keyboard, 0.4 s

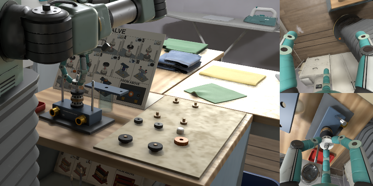R -178 421 1322, 0 100 0, -52 0 -85, 29, tips 0 -21 146, 20 11 146, -20 11 146. L -612 253 1231, 0 100 0, 99 0 -15, 142, tips 0 82 147, 71 -41 147, -71 -41 147. Base. Camera 1429, 2 33 95, 100 -7 0

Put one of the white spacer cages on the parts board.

R> d1 r9 x15 index -1 1 1
